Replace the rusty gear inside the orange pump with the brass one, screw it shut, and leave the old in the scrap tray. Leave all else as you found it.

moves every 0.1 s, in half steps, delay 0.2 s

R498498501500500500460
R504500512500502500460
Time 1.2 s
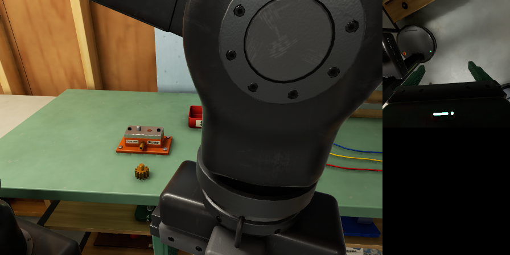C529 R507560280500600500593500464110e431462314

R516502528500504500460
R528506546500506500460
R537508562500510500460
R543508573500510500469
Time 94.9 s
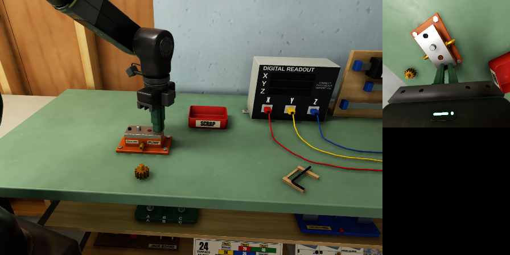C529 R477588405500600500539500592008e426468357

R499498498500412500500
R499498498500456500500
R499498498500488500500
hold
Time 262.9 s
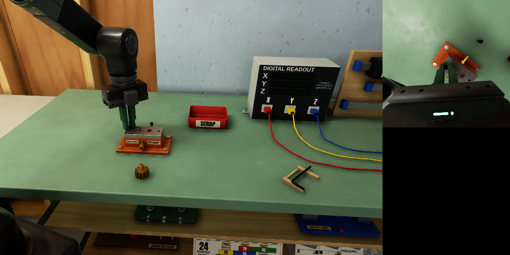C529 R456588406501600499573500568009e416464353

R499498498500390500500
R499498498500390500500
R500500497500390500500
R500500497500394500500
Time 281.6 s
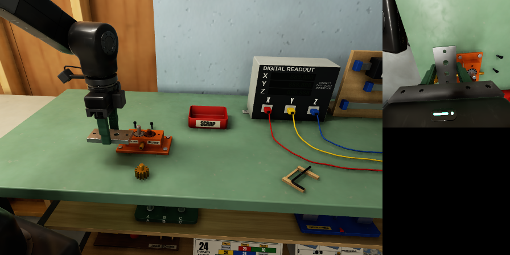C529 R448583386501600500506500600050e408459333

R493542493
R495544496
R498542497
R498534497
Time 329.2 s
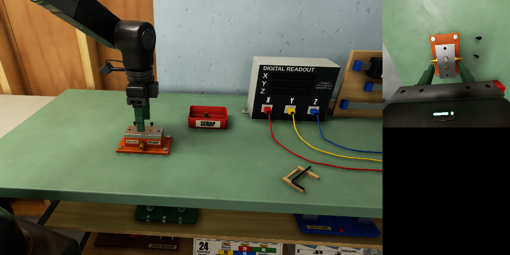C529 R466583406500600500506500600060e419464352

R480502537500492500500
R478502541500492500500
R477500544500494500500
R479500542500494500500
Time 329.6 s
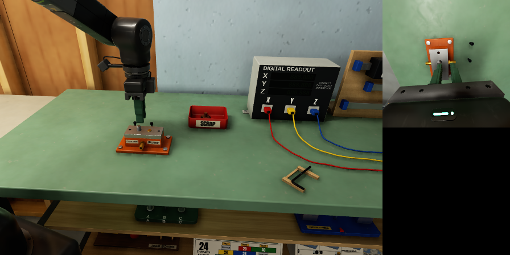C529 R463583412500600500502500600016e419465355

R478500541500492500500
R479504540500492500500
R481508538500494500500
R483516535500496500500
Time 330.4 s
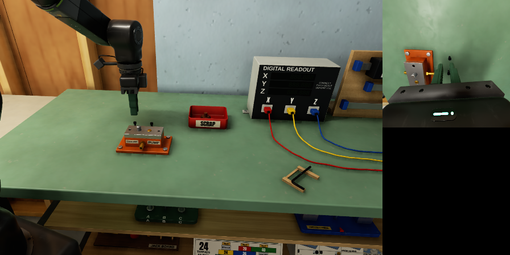C529 R455587430501600499493501600016e418470368

R496520501
R499510498
hold
hold
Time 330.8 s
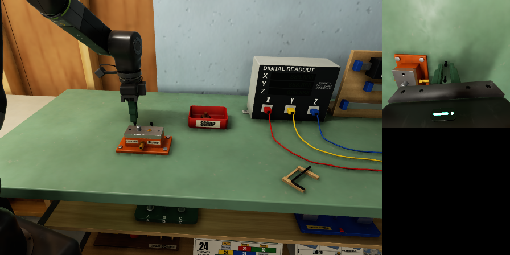C529 R453594432501600499493501600016e418473373

hold
hold
R500502497502500499500
R500504497
R500504497
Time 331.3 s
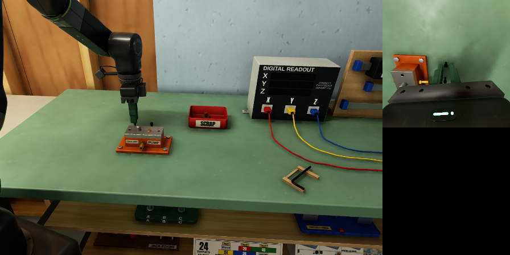C529 R454595432501600500493500600016e418473373

R502504499501500502500
R500506497
R500506497
R499504498
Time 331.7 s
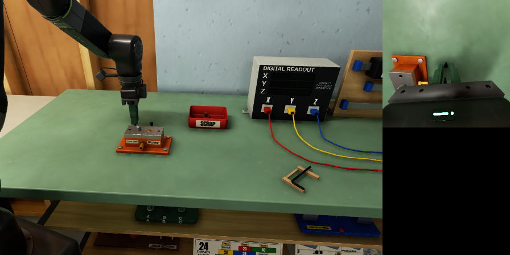C529 R454596432500600501493500600016e419473374

R499502498
R499502498
hold
hold
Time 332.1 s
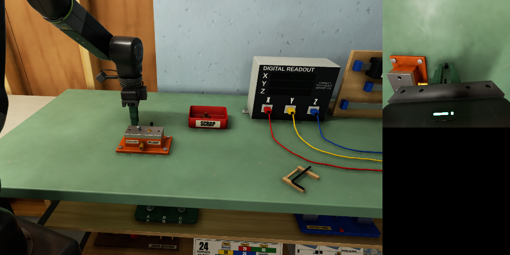C529 R454597432500600500493500600016e419474374

hold
R499498498500500500492
hold
hold
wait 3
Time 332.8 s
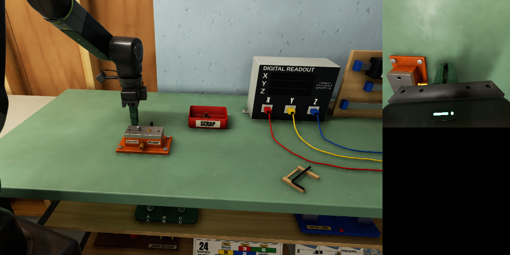C529 R454597432500600500493500600009e419474374

R499500498502500499497
hold
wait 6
R500490497
R499478498
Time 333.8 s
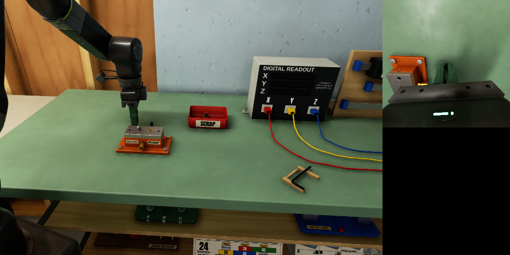C529 R454597432501600501493499600008e419474374

R499464498
R498458494500498500500
R501458487500496500500
R502460482498492501500
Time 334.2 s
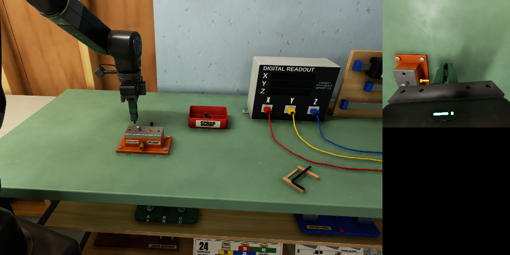C529 R454592432501600501493499600008e418472372

R502464476497490500500
R502470469499490498500
R502478462500490500500
R502484459500490500500
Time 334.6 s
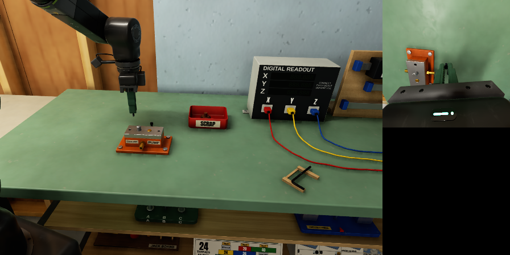C529 R454584428501600500487500599008e417469365

R503492456500490500500
R503498456500490500500
R503500453500490500500
R503498453500490500500
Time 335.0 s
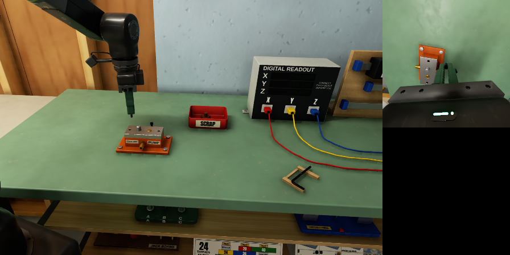C529 R455581419501600500479500598008e415465357

R503500456500492500500
R503504463499492498500
R502510476
R502512489
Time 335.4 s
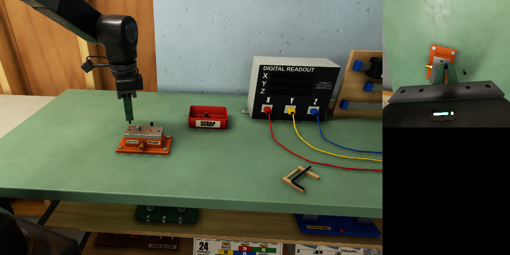C529 R456581409501600501473500596008e415463351

hold
R500502497
hold
hold
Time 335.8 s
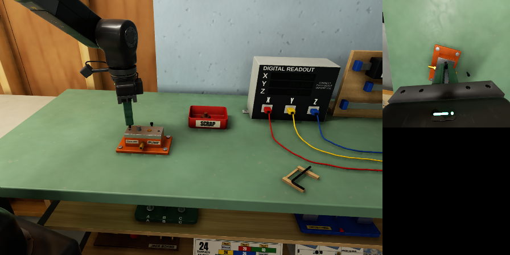C529 R456583407501600500471500596008e415463350

hold
R499500498501500502500
R499502498
R498502497
hold
R499500498
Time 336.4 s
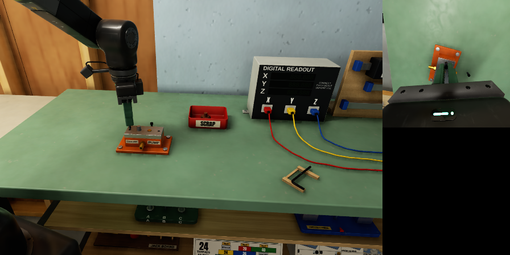C529 R456584407501600501471500596008e415463350

hold
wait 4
R500502500498500501500
hold
R499504498
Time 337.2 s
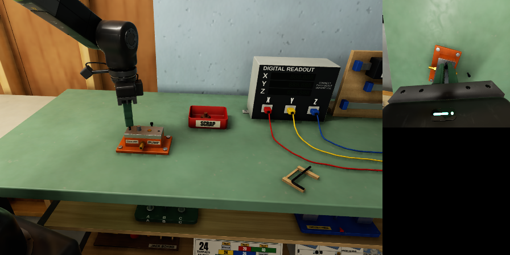C529 R456584407501600500471500596008e415463351

hold
R499502498
R500504500
hold
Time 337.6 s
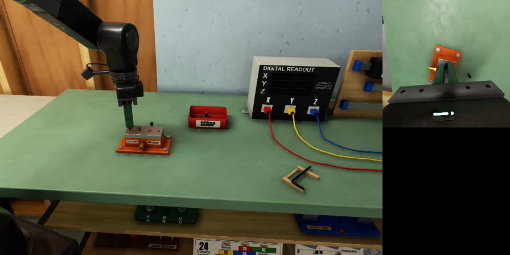C529 R456585407500600500471500596008e415464351

R497502500
R497502500
R499504498
hold
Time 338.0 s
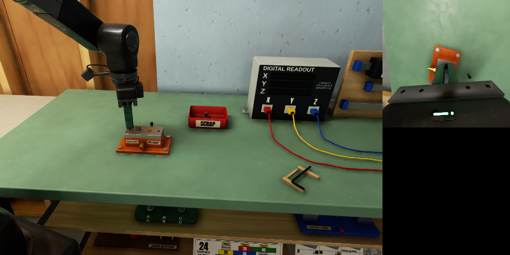C529 R456586407500600500471500596008e416464352

R502502499
R500502500
R499502498
R499502498
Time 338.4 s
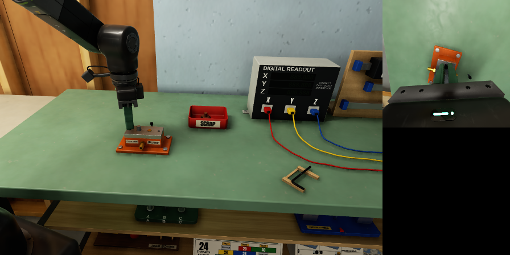C529 R456587407500600500471500596008e416464353

R499504498
hold
hold
hold
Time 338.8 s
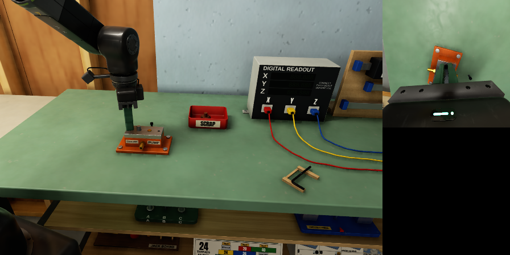C529 R456587407500600500471500596008e416464353

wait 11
R500500500500502500500
R500500500500514500500
R500500500502526499500
R500500500502530499500
R500500500500530500500
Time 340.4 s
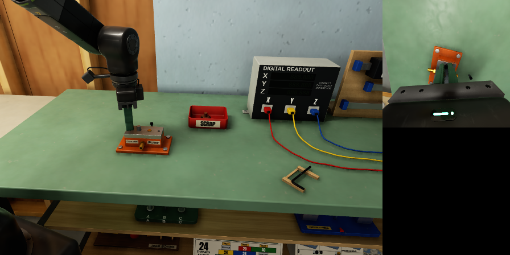C529 R456587407500600500476500597008e416464353

R500500500500530500500
R500500500500530500500
R500500500500530500500
R500500500500530500500
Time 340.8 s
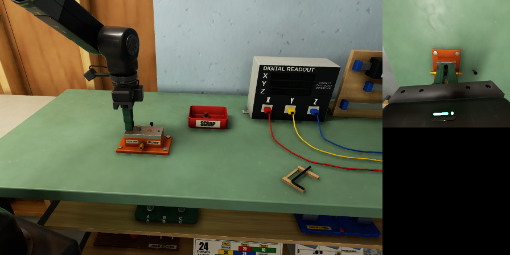C529 R456587407500600500498500600008e416464353

R500500500500530500500
R500500500500532500500
R500500500500532500500
R500500500500530500500
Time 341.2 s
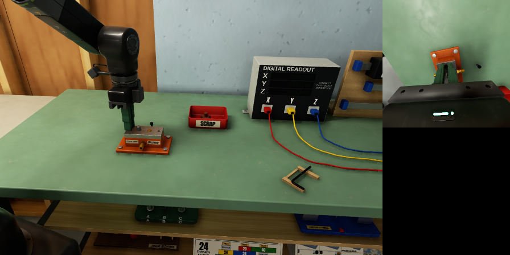C529 R456587406500600500521500598008e416464353

R500500500500530500500
R500500500500530500500
R500500500500530500500
R500500500500530500500
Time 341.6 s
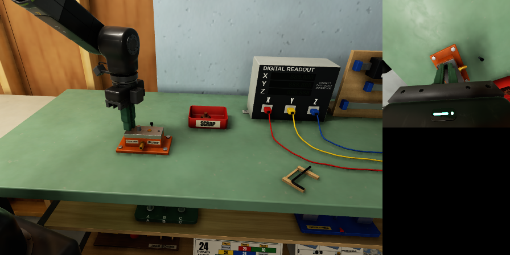C529 R456587406500600499543501590008e416464353

R500500500502530499500
R500500500502528499500
R500500500500516500500
hold
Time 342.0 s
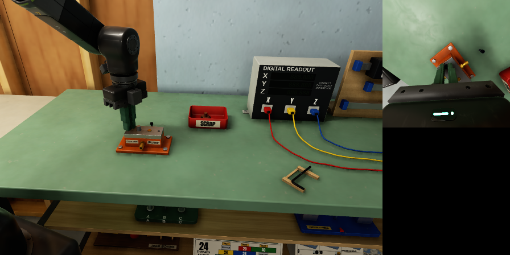C529 R456587406500600500563500578008e416464353

hold
R500500500500508500500
R500500500500536500500
R500500500500564500500
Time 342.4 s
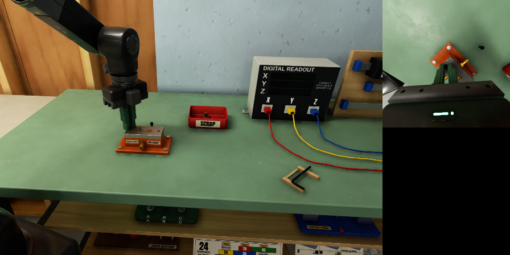C529 R456587406500600500568501573008e416464353

R500500500500578500500
R500500500499580498500
R500500500499580498500
R498500501500580500500
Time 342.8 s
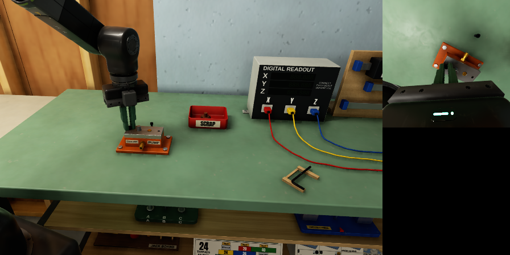C529 R456588406499600500592501539008e416464353

R498500501500580500500
R500500500500580500500
R500500500500580500500
R500500500500580500500
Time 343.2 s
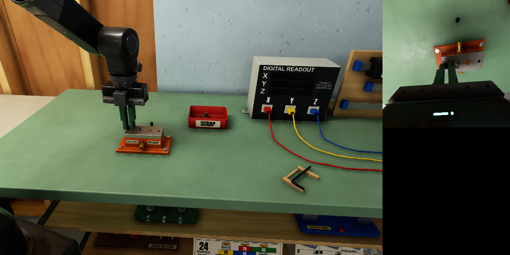C529 R455588406499600499598500480008e416464353

R500500500502578499500
R500500500502578499500
R500500500500580500500
R500500500500580500500
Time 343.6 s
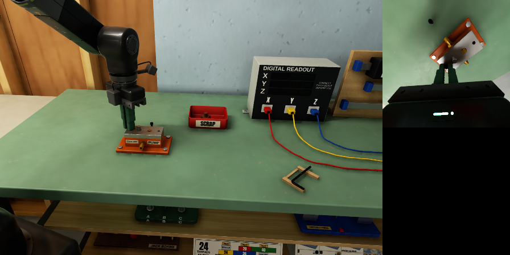C529 R455588406499600499570500428008e416464353

R500500500500578500500
R500500500500578500500
R500500500500580500500
R500500500500580500500
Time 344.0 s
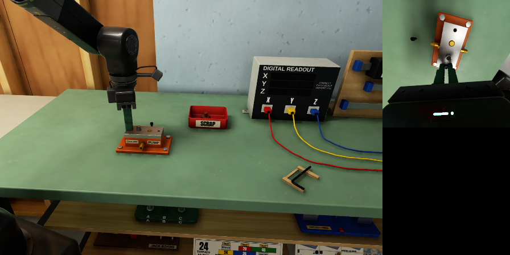C529 R455588406499600500517500401008e416464353

R500500500500578500500
R500500500500578500500
R501500502500580500500
R501500502500580500500
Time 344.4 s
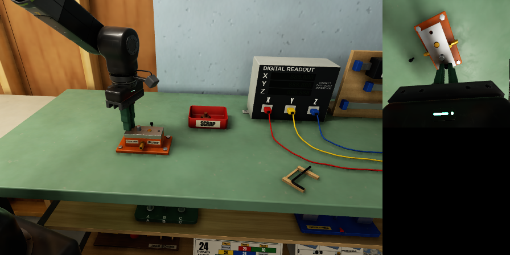C529 R455588406499600500458500409008e416464353

R500500500499578498500
R500500500499578498500
R500500500500578500500
R500500500500558500500
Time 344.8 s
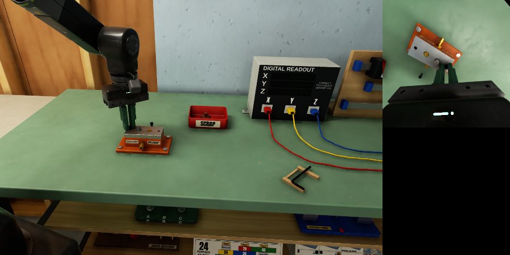C529 R455588407499600500414499449008e416464353

R500500500500526500500
hold
hold
R500500500500500500507
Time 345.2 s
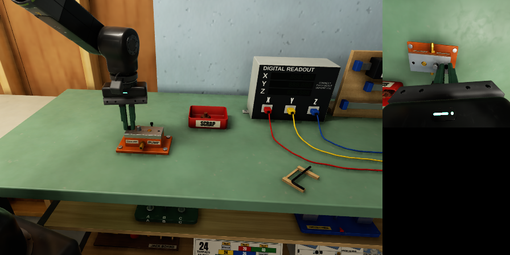C529 R455588407499600500401499488008e416464354

hold
hold
R499500498
hold
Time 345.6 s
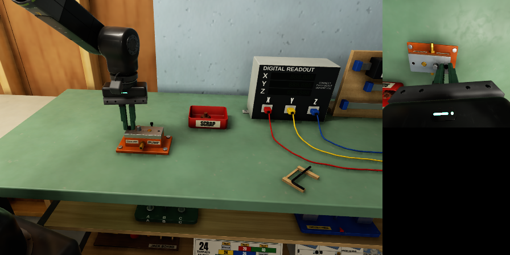C529 R455588407499600500401499489015e416464354

hold
hold
R499498498500468500500
R500498497500420500500
R500498497500392500500
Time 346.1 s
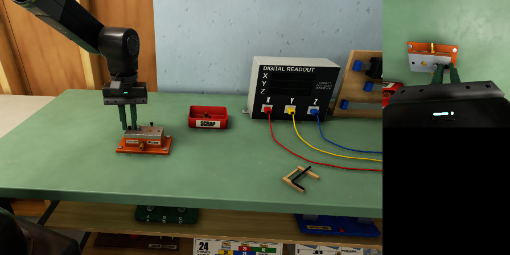C529 R455588407499600500401499486015e416464354

R500500497500384500500
R499500498501382502500
R499500498501382502500
R499498498502382499500
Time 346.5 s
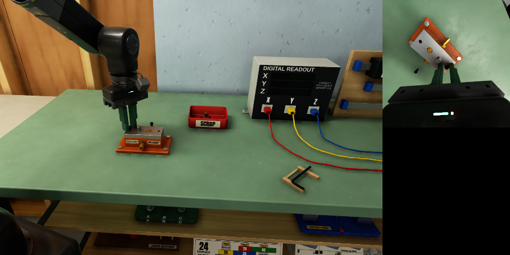C529 R455588406499600499442499419015e416464354

R499498498502380499500
R499498498500382500500
R500500500500382500500
R500500500500382500500
